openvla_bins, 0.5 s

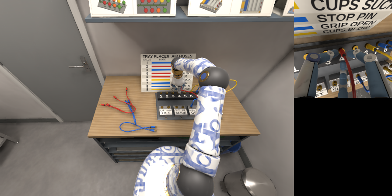R 245 -64 905, 26 57 78, 81 31 -49, 26, tips 0 -21 146, 16 11 146, -19 11 147. Base. Head 0 50. Camera 735, 0 -64 -77

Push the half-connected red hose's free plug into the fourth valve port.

128 126 127 128 128 128 48 128 130 129 127 126 128 133 126 128 128 128 128 128 128
